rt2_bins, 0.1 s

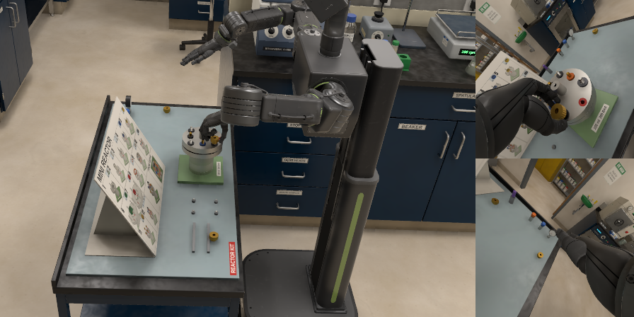R 408 -369 209, 0 -1 -100, 100 1 0, 24, tips 46 87 62, 23 120 82, 4 128 88, -15 122 82, -33 103 72. L 377 39 170, -2 0 -100, -92 39 2, 30, tips 13 -18 104, 20 -61 105, 5 -61 105, -9 -34 55, -18 -33 50. Base. Camera 452 1534 1146, -8 -82 -57, -100 4 8

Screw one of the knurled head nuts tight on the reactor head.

0 128 128 128 128 128 128 181 128 128 128 128 128 128 128 128 128 128 128 128 128 128 128 128 128 128 128 129 167 160 128 128 128 128 128 128 128 128 128 128 128 128 128 128 128 128 128 128
